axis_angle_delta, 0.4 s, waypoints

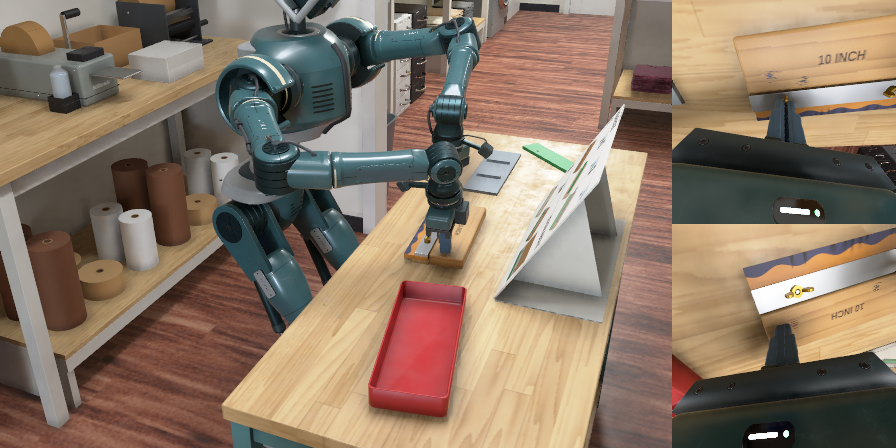R 516 -240 38, -4 26 -97, -16 95 26, 0. L 443 -70 51, 0 -1 -100, -18 -98 1, 2. Base. Camera 991 -1451 760, -46 76 -46, 86 50 -3

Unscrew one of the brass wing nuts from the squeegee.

right position: 0.0 -0.1 -0.3; rotation: -0.86 0.36 -0.36 0.2; gripper: 0.0
left position: 0.1 0.0 0.1; rotation: 0.01 -0.01 1.00 48.4; gripper: 0.0
base: 0.0 0.0 0.0
